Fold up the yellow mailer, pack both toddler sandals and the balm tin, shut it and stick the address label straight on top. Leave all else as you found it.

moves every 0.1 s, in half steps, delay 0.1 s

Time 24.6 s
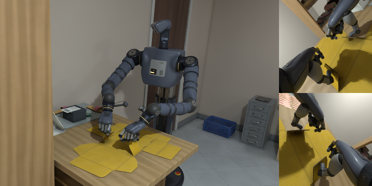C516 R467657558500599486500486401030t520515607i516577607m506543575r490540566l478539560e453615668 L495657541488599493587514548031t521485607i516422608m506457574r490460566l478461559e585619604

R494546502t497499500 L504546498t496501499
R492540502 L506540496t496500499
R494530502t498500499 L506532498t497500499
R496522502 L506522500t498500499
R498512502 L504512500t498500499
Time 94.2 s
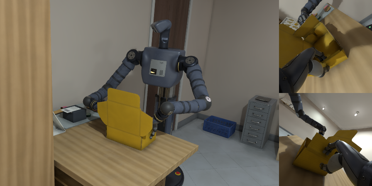C516 R468646601557568454553427457036t515521624i523572626m506573625r490540566l478539559e446630706 L524657567502600497586496449005t516463623i523443624m506443623r490456554l478458551e606611598

R531504473509484512500i501503500
R521508483517492527500
R512510491521498531500i500500501
R510510492521500531500i500499500m501501501
R508514492521500531500m501501501
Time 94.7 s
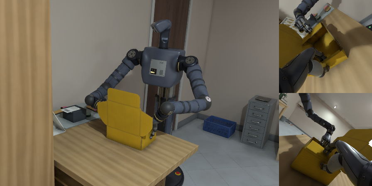C516 R475647596551580470569440459037t515521624i524574625m506572625r490540566l478539559e443624694 L524657567502600497586496449005t516463623i523443624m506443623r490456554l478458551e605611598

R508516494519500531500m501501501
R508518494519500531500
R506518496519502529500
R502512496511502519500t501500501
hold
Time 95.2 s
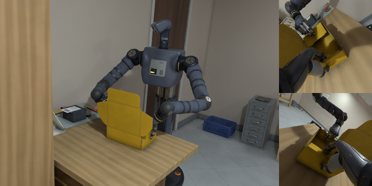C516 R477652595525596485582471451037t515521624i524572625m507574626r490540566l478539559e439618689 L524657567502600497586496449005t516463623i523443624m506443623r490456554l478458551e605611598

hold
Rm499499500
Rt500506499i500501500
R498504500502500504500t500507499
R496506502504500506500t500503499i499500500m500498499
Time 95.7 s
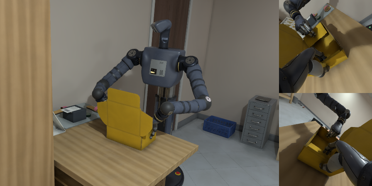C516 R477652595522597487583474450037t515521625i524573625m506574626r490540566l478539559e439618689 L524657567502600497586496449005t516463623i523443624m506443623r490456554l478458551e605611598

R496508500506500506500t500507498i499495499m500494498r500500499
R496510500506502508500r500500498l501500499
R496510500506502508500t500505499l501500498
R496508500506500508500r500500498
R498506500504500506500 Li499508497m500506498
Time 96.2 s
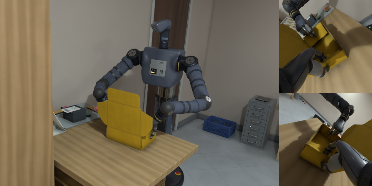C516 R475654596515598491584482448029t515527623i523571625m506571625r490540564l479539558e438616688 L524657567502600497586496449005t516463623i523443624m506443623r490456554l478458551e605611598

R498504500502502504500l500500499
R498504500502500502500i500497500
hold
R496504500t500502500i500498500
Ri500499500
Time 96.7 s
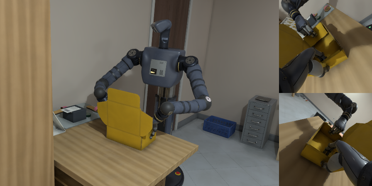C516 R475654596512599493584486448026t515529623i523570625m506570625r490540563l479539557e438616687 L524657567502600497586496449005t516463623i523443624m507443623r490456554l478458551e606611598

R494502500
R494500502500500498500
R492500502494502490500
R490500504487502481500
R490500504485500477500t500502500i500496500m500496500
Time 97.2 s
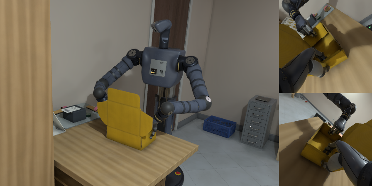C516 R475654597514599492584484448026t515530623i524572625m506571625r490540563l479539557e438616689 L524657567502600497586497449005t516463623i523443624m507443623r490456555l478458551e606611598

R492500504483498473500
R500502498500500500500m500495499 L500502498500500500500
Rt500503499i499494499m500493498r500501499
R500500498504500506500t500505499i499494499m500493498
Rt501506499i499494499l500500499 L500502500
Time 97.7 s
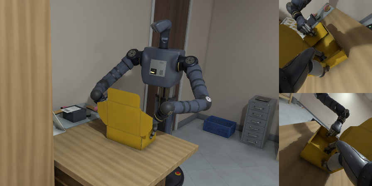C516 R474654597524596486582472449022t515532623i524569625m506569625r490540563l479539557e438619691 L524657567502600496586496449005t516463623i523443624m507443624r490457555l478458551e606611598

Rt501507499m500494499r500500499
Rt501508498i500494499m500493499
Rt501509497i500493498m499492498r500500499
Rt501510497i499492498m499491497
Rt501511496i499491498l501501499
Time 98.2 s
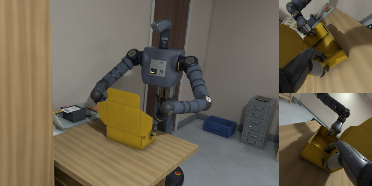C516 R474654597523596486582473449017t515535623i524567625m507567625r490541562l478539556e438619691 L524657567502600496586496449005t516463623i523443624m507443624r490457555l478458551e606611598

Rt501512496m500491497r500500499
Rt502513496i499491498m500490497
Rt502515495m500490496r500501499l500500499
Rt502516494i499490497m499489496r500501499
Rt502518494i499489497
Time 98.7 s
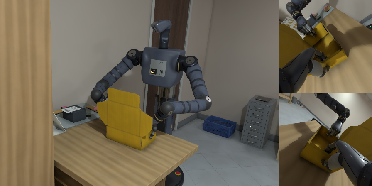C516 R474654597523596486582473449015t515536623i524565625m507565625r490541561l479540555e438619691 L524657567502600496586496449005t516463623i523443624m507443624r490457555l478458551e606611598

R498500502494500492500t502519493m499488495r500500499 Lt503475489i498512495m499511495
R494498504483500471500i498488497m500487495l500500499 L502506502504500498500t504470485i497515493m499513493
R492498504479500465500t502520492i498487496r500500499 L504508502t504469485i497516493m499515493
R496500502487500481500t502521492m499486494
Rt502521491i498485495m499484493r500501499l500501499 Lt505469484
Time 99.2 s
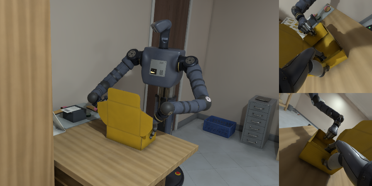C516 R474654597538590477576455453013t515538623i524566626m507566626r490542559l478540553e441622695 L524657567502600497586497449004t516462623i522444624m508443623r490456555l478458551e605611598

Lt505468484m496514493
Rt503522490i498484494m499483492
hold
Rt503524489i497483494m499482491r499500499
R502498500
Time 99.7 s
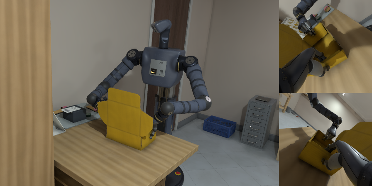C516 R474654597539589476576454454012t515538622i524565626m506566626r490542558l478541553e441623695 L524657567502600498586497448004t516462623i522444624m505443624r490456555l478458551e605611598

Rt504525488i497482494m500481491l501500499
hold
Rt504527487i498481493m499480490r500501499
hold
R502500500500500500500t504526488m498481490r500501499l500501499 Lt505470486m500514493
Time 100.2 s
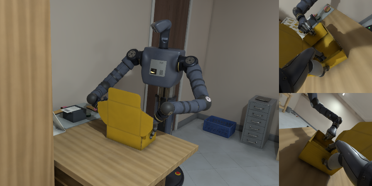C516 R474654597539589476576454454012t515539622i523565626m507565626r490543557l479541552e441623695 L524657567502600498586497448004t515462623i522444624m505443624r490456555l478458551e605611598

R504504500508500510500t503522490i498483494m498483491r500500499 Lt504474488i499513495m500512494
R504510500515500523500t503520491i498485495m499484492 Lt504476489i499512495m500511494
R504512498519500529500t503519492i498486495m500485493 Lt504477490i499511496m500510495
R504518496519500529500t503518493i498487496m500486494 Lt503478491i499510496
R502528498517500525500t502517493i498489496m499487494 Lt503479492m500509496
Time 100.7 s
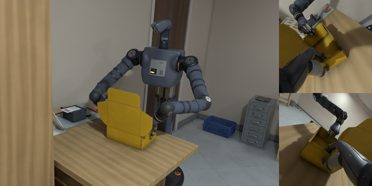C516 R474654597526595484581470450011t515538622i524564625m506564625r490543556l478542551e439619693 L524657567502600498586497448004t515462623i522444624m505443624r490456555l478458551e605611598

R502534498513500519500t502516494m499489496 L502510500t503480492
R500540498513500517500t502516494m499491497 L500518498
R500544498513500517500 L498526494502504498500
R500550496513500517500t502515494i499492498 L498532494t503480492i499509496m500508496
R500554496515500517500 L496536494t502480492i499508497m500507497
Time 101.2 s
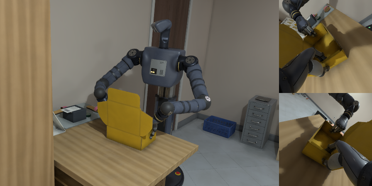C516 R474656597508599493585490448006t516540622i523560624m506560623r490543555l478542551e438616687 L524657567502600497585497447004t516463623i523444624m506444624r490456555l478458551e604611598

R500556498515500513500r500500501 L498540494
R500558498514500509500i500496499 L498544494
R498556500
R498554502t501516494 L500546494
hold
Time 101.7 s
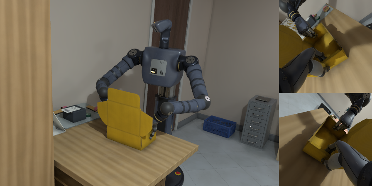C516 R474657597496600497585502448005t516538622i523558623m505558622r490543553l478542551e439614683 L524658567501600496585497447004t516464624i523445624m506445623r490457554l478458551e604611598

hold
hold
R496552502
R496546502 L500540496
R496532502510500494500 L502528496508498498500
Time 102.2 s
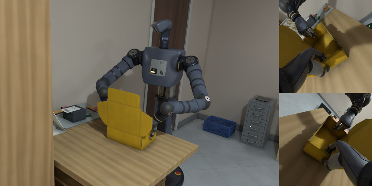C516 R474658597496600497585502448005t516538622i523558623m505557622r490543554l478542551e439614684 L524658567501600495585496447004t516464624i523445624m506445623r490457554l478458551e604611598

R498520504508500494500 L504514498508498500500
R498508504504500494500 L506502498508498500500
R492500498504500494500 L500496496508498500500
R481500485504498496500t502517494i499493498m500493498 L486496489504496500500
R467504473502496498500 L471498481502494500500
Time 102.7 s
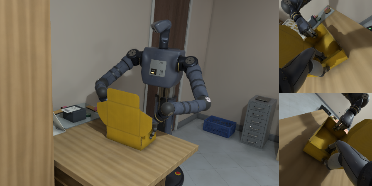C516 R474657597499600499586500448005t516539622i523559624m505559623r490544555l478542551e438614684 L524657566500600499585499448005t516463624i523444624m507444624r490456555l478458551e605612598

R456506464502496498500 L459500474502494502500
R454506462502494498500i499491497m500491496 L455500474502494502500
R459506466 L461500476
R471506477500496500500 L473500483500496500500
R486506491500498500500 L486500491
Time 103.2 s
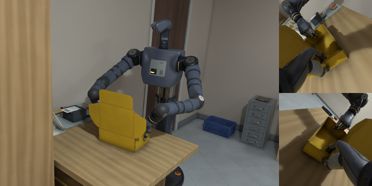C516 R462657587500600500588500452004t516539623i523558624m506558623r490543555l478542551e441609675 L514657559500600500588500452005t516464624i523444624m507444624r490456556l478458551e594609596

hold
R500506500
hold
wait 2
Re514516499
Re526528497
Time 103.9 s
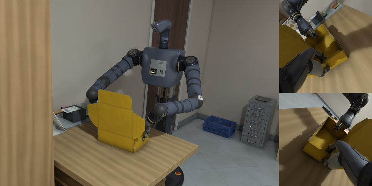C516 R461657587500600500588500453004t516539623i523558624m506558623r490543555l478542551e441608673 L513657559500600499588500453005t516464624i523444624m507444624r490456556l478458551e592609596

Re532530495 L500500500
Re534528493
Re534526491
Re536524492
hold
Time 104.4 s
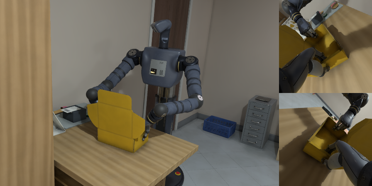C516 R461657586500600500588500453004t516539623i523558624m506558623r490543555l478542551e449615672 L513657559500600499588500453005t516464624i523444624m507444624r490456556l478458551e592609596

hold
R500500500500500500500
hold
Lt502480492m499508496
hold
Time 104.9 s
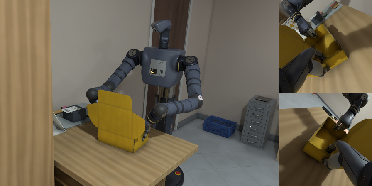C516 R461657586500600500588500453004t516539623i523558624m506558623r490543555l478542551e452617671 L513657559500600499588500453005t516464624i523444624m506444624r490456556l478458551e592609596

hold
Rt500509497i499496499m500496499 Lt501490497i499504499m500504498
Rt500499500i500499500m500499500 Lt500499500i500500501m501500500
Rt500498500i500501500m500501500 Lt500501500i500498500m500498500
Rt500497500i500503500m500503500 Lt500502500i500497500m500497500
Rt500497500i500504500m500504500 Lt500503499i500496499m500496499
Rt500491500i500509500m500509500r500499502l500499501 Lt500508500i500492500m500492500r500501502l500501501
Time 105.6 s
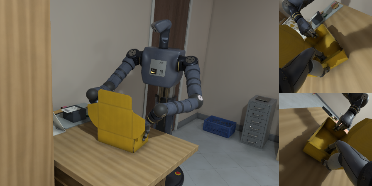C516 R461657586500600500588500453010t516535623i523560624m506560624r490543556l478542551e452617671 L513657559500600500588500453010t515466624i523442625m507441624r490457556l478458551e592609596

Rt499482501i500517501m500517501r500496504l501498505 Lt500516500i501483500m500484501r500504504l501503503
Rt499476501i500522501m500522501r500499505l500499503 Lt500523501i501476501m500477502r500501505l500501504
Rr500499504l501498506 Lt500526500i500473501m500474501r500501503l501501503
Rt500489500r500500508 Lt500524500i500478500m500475500r500499505l500499504
Rr500499508 Lt500516500i500485500r500499505l501501504
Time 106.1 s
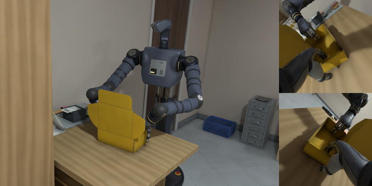C516 R461657586500600500588500453058t515511624i524584626m506584625r490541560l478540556e452617671 L513657559500600500588500453066t515493625i524412626m507413625r490459560l478460555e592609596

Rr500500508l500500502 Lt500509500r500499506l501501504
Rr500500506 Lr500500505
Lr500501504l500500501
Lr500501504
Rr499501503 Lr500501504
R500506498 L500504498r500501504
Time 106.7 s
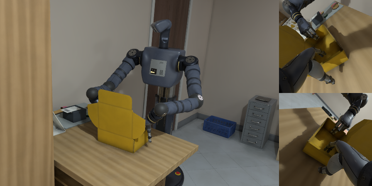C516 R461656587500600499588499453062t515508624i524585626m506585625r490539567l478539559e452617672 L513656559499600499588500453090t515506625i524401626m507401625r490459566l479461559e592609596

R498504498 L502500498
R498486500r500502502 L502484496
R498460504 L500458496r500500501
R493434516r500500499 L504436496502496502500r500500499
R485420533498502502500r500500498 L514428491504492504500r500499497
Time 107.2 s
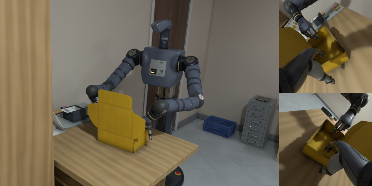C516 R461650587500600500588500453062t515508624i524585626m506585625r490541569l478539559e451616671 L513650558500600500588500453090t515506625i524401626m507401625r490461570l479461559e593607595

R472432555494502504500 L531436483506484508500r500499497
R461460578492504506500r500500498 L545456476507474512500r500500498
R454484592492504506500 L553472472511470515500r500500499
R452496596492504506500 L555474470511470515500
R454500596492504506500 L555476468509470514500
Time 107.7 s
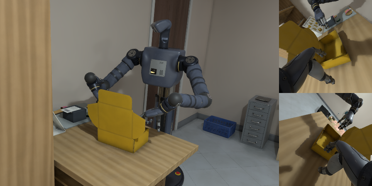C516 R452637603496600493587500451062t515508624i524585626m506585625r490541567l478539559e441619687 L522637553490599505595511470090t515506625i524401626m507401625r490460567l479461559e604605594

R462502598492504506500 L555478468509470516500
R468502603492502506500 L552480466507470516500
R471500607492502506500 L542480466505468516500
R475500607494504504500e503500616 L529480467503468516500
R480500603494504504500e513498611 L519480471499468516500e537502516
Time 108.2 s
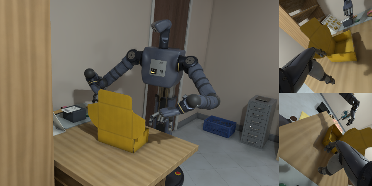C516 R440637634489598483585501447062t515508624i524585626m506585625r490541567l478539559e436622718 L536629543471596506596529504090t515506625i524401626m507401625r490460566l479461559e618607599

R484502601494502504500e521494611 L513480473497468516500
R487506606494502504500e533492612 L507482470495470516500
R489508608494504506500e549494610 L499482470493470514500
R489510612494504506500e566500601 L493484472493468514500
R491510612494502504500e578504589 L491484472491468516500
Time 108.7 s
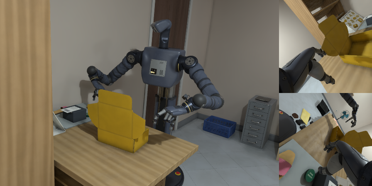C516 R436638660485596477583500445062t515508624i524585626m506585625r490541567l478539559e443621750 L538624535459591494587541528090t515506625i524401626m507401625r490460566l479461559e626609604

R491512608496502504500e583504574 L489486472491468516500
R492520590496504504500e578504555 L487484469489468516500
R493536564 L485482467489468514500
R494536536500502500500 L485484467491470514500
R497520514 L485484467489470514500
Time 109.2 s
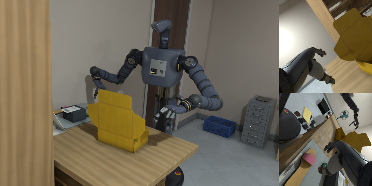C516 R433643687481594472582500443062t515508624i524585626m506585625r490541567l478539559e464622769 L535619525451582470566557549090t515506625i524401626m507401625r490460566l479461559e627613607

L483486469489468516500
L483486469489468516500
L479486469489468514500
L473488471489468514500
L465496480491472512500
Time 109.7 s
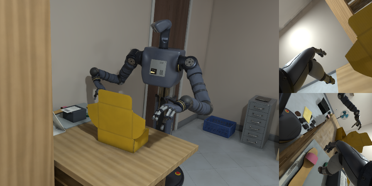C516 R433645688480594472582500442062t515508624i524585626m506585625r490541567l478539559e466622770 L530614515452571448540570559090t515506625i524401626m507401625r490460566l479461559e614623611

L454506494494480508500
L460508500498488504500
R500500500 L480504501
hold
hold
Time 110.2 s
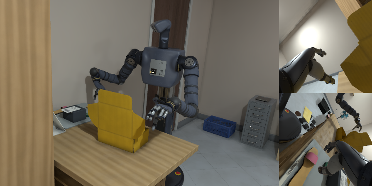C516 R433645688481594473582500442062t515508624i524585626m506585625r490541567l478539559e466622770 L521614513456567440529574561090t515506625i524401626m507401625r490460566l479461559e593631617

R500522502500502500500
R500546504500504500500
R500556504500504500500
R498554502500504500500
R500544500
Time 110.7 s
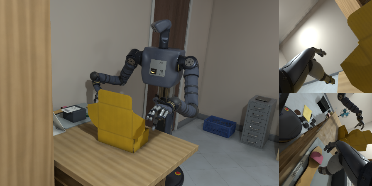C516 R433655688480594473580500440062t515508624i524585626m506585625r490541567l478539559e470624770 L521614513456567440529574561090t515506625i524401626m507401625r490460566l479461559e593631617

R502532498
R502518500
L500500500
hold
hold
hold
